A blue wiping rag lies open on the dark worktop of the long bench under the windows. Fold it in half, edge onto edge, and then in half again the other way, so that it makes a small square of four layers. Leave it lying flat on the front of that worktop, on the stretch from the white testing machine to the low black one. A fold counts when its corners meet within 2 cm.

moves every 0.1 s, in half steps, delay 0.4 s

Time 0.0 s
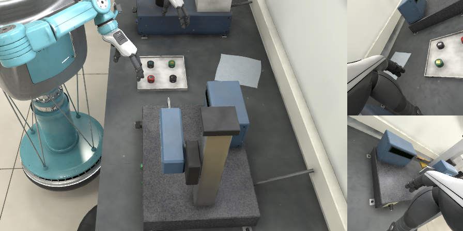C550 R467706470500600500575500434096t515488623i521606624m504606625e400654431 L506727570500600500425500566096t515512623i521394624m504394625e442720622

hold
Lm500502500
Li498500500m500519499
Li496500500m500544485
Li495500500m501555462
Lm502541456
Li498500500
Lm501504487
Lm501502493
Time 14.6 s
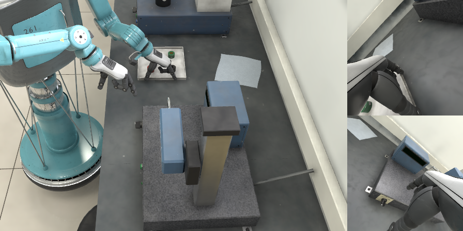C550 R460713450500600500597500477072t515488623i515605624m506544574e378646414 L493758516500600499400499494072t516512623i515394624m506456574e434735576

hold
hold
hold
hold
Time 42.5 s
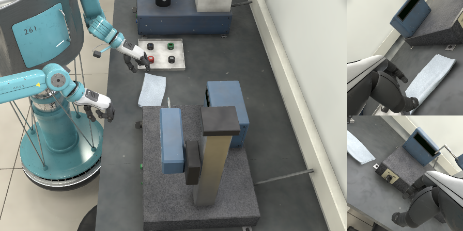C550 R447731435500600500600500497023t515520624i515573625m506544574e358674403 L473743506523597502407522528029t515483624i516423625m506456574e422737574

L492476448511532513500t500514498i500488498
L508484467507534512500e540488467
L519490483503534510500t500503499e550486496
L527496492503534510500e559484516
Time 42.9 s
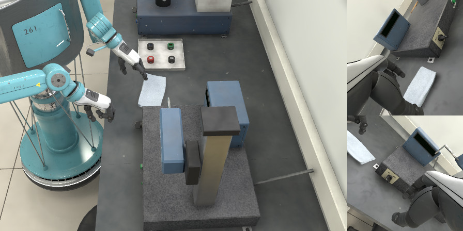C550 R447731435500600500600500497023t515520624i515573625m506544574e358674403 L469736492514599508414509550062t515505625i515401625m506456574e429736557

L530498496503536510500e564480523
L530500498503536510500e562480526
L530500498503534510500e552480520
L528502500501534508500
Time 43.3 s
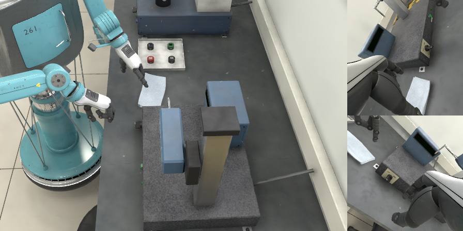C550 R447731435500600500600500497023t515520624i515573625m506544574e358674403 L472734488509599509429500570072t515512623i515394624m506456574e440733554

L522508504501534508500
L513520513499536508500
L505530520494536506500
L498536526494536504500
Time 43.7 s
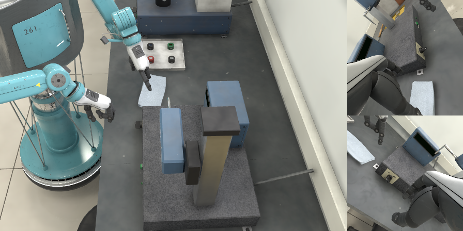C550 R447731435500600500600500497023t515520624i515573625m506544574e358674403 L478734487505599510450494586072t515512623i515394623m506456574e451729558

L496540530494534502500
L496542530494534504500
L496542530494536504500
L498540528494536504500
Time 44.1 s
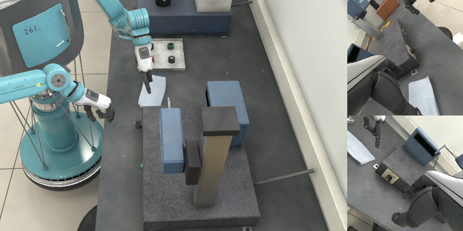C550 R447731435500600500600500497023t515520624i515573625m506544574e358674403 L479740491502600507475494597072t515512623i515394623m506456574e452728567

L498538526494532504500
L499524518496520502500
hold
hold
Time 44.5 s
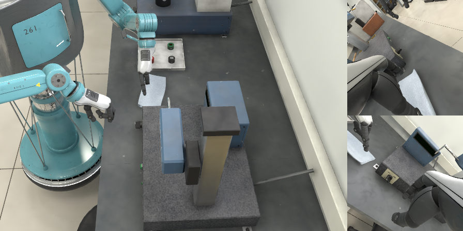C550 R447731435500600500600500497023t515520624i515573625m506544574e358674403 L478748497501600502501498600072t515512623i515394623m506456574e451728578

hold
hold
hold
hold
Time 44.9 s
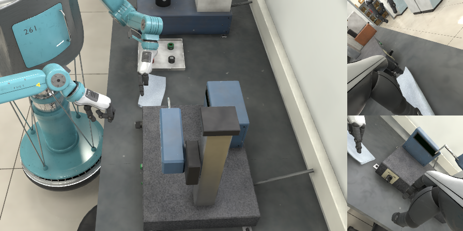C550 R447731435500600500600500497023t515520624i515573625m506544574e358674403 L478751499500600500510500600072t515512623i515394623m506456574e451727581

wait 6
Le489510489
Le474520472
Le463524461
Le461522457
L498502500e465518460
Le480510475
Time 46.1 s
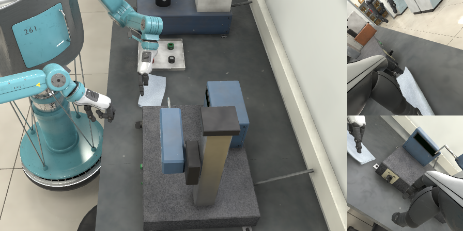C550 R447731435500600500600500497023t515520624i515573625m506544574e358674403 L478752499500600500510500600072t515512623i515394623m506456574e448729578

hold
hold
hold
L500512500
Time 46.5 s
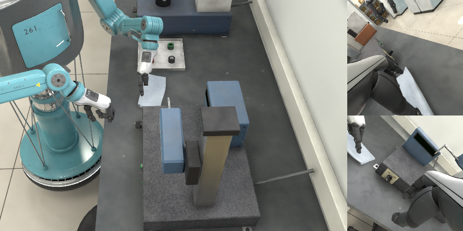C550 R447731435500600500600500497023t515520624i515573625m506544574e358674403 L478752499500600500510500600072t515512623i515394623m506456574e441733571

L498526500
L494528500
L492524501
L494518500
L494516500
